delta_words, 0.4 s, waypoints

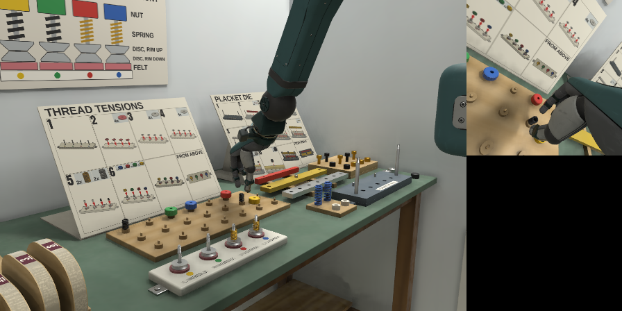R 23 275 988, -1 100 1, -52 -2 85, 15, tips 15 26 124, 15 67 125, 6 44 74. Camera 341, 0 20 98, 100 0 0

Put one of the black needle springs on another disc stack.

R down 5 away 5 tipaway 0 close 1t500500500i500500500m500500500
